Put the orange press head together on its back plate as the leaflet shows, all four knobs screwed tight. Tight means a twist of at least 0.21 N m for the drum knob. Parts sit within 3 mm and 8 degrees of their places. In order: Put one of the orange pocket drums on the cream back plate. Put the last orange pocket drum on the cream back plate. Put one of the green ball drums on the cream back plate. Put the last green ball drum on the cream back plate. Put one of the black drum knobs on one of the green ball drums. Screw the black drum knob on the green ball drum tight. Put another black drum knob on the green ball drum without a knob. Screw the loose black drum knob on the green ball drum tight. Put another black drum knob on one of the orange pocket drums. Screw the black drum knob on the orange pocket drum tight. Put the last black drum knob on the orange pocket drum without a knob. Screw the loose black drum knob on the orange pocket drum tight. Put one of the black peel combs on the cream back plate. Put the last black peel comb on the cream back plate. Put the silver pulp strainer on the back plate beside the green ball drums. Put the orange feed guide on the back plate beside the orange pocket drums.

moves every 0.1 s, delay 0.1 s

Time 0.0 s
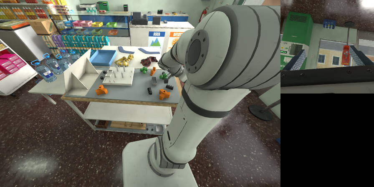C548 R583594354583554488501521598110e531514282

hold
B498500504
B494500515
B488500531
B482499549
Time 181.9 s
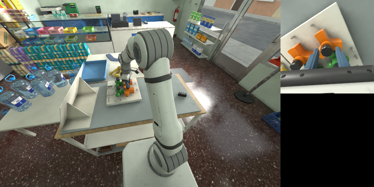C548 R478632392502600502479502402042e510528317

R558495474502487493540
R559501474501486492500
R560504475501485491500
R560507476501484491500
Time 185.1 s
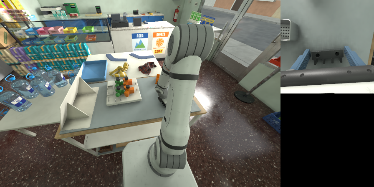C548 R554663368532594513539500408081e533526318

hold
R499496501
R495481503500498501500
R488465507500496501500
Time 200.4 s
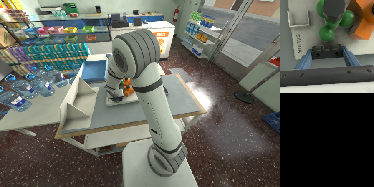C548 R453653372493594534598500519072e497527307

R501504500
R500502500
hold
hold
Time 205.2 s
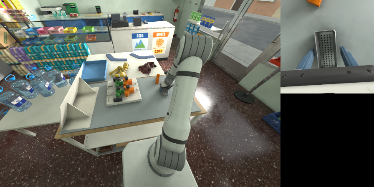C548 R557661405495597522597499523066e545535331

hold
hold
hold
R499497499
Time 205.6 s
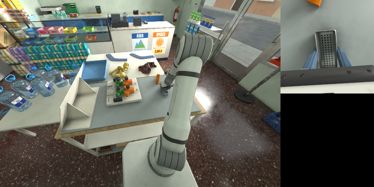C548 R557661405495597522597499523046e545535331

R494481499
R486464499
R470454499
R457455498
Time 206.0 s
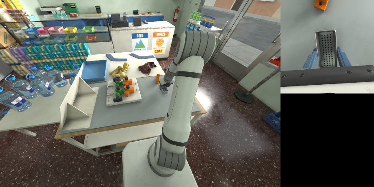C548 R553651405496597523597499523045e543532326

R448460498
R444464498
R442467498500501501500
R440470498
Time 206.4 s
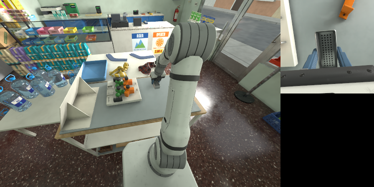C548 R530635404496597523597499523045e532525316

R439472498
R438474498
R437478498
R436480498500501500500
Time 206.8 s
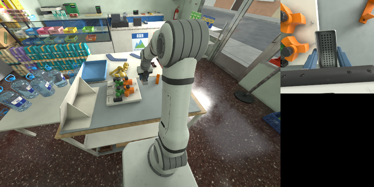C548 R504623403496597523598499522045e524522310

R435483498
R435486498
R435491498499500501500
R434495498
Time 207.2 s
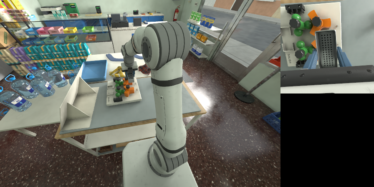C548 R477617402496597523598499521045e514523310

R434502498500500501500
R434509498
R438521497500501501500
R444532498
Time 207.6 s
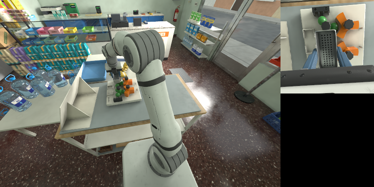C548 R449618402496597522598500520045e502529315

R456545499
R468553499
R481552499
R492542500
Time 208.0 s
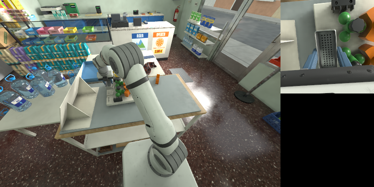C548 R431638401495597522598500520045e488539322

R499524500
R501508500
hold
hold
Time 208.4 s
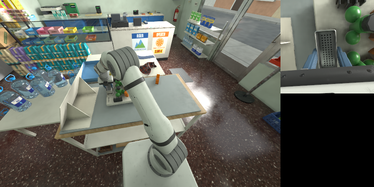C548 R430647401495597522598501520045e485544325

R501500500501500499500
R501501501503500496500
R501502502504500493500
R500502502504500493500
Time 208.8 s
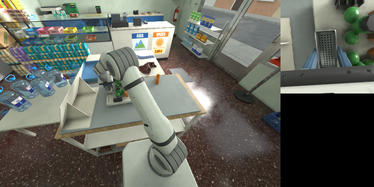C548 R430647401499597525598496520045e484544325

R500502501504500495500
R500502500503500497500
R500503499
hold
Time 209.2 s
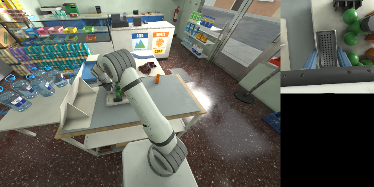C548 R430648402505596529597489519045e481546325

R499500498
R499499497
R499500497499500500500
R500501499498500502500
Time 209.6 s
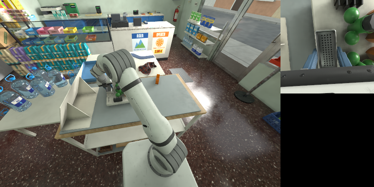C548 R430649401505596529597489519045e481546324

R500503499496500505500
R501504499496500506500
R501505500496500505500
R501505500497500504500
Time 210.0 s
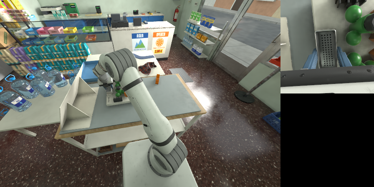C548 R430650401499597525598496519045e482545325

R501505500
R501505500
R500504500
R500504500
